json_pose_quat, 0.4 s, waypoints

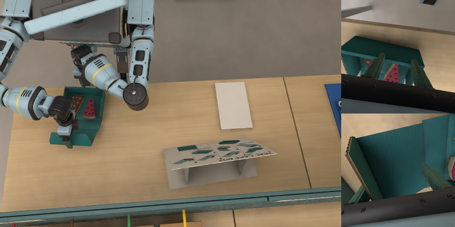R 526 -43 847, 23 0 -97, -97 2 -23, 98. L 262 -2 821, 22 -1 -98, 2 100 0, 56. Base. Camera 904 338 2090, -37 4 -93, -2 100 5
{"right": {"position": [0.526, -0.043, 0.847], "rotation": [0.085, -0.697, 0.708, -0.081], "gripper": 0.098}, "left": {"position": [0.262, -0.002, 0.821], "rotation": [0.108, 0.010, 0.994, -0.002], "gripper": 0.056}, "base": [0.000, 0.000, 0.000]}

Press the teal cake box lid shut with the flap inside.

{"right": {"position": [0.498, -0.042, 0.868], "rotation": [0.114, -0.694, 0.702, -0.115], "gripper": 0.096}, "left": {"position": [0.262, -0.002, 0.815], "rotation": [0.103, 0.007, 0.995, -0.001]}}
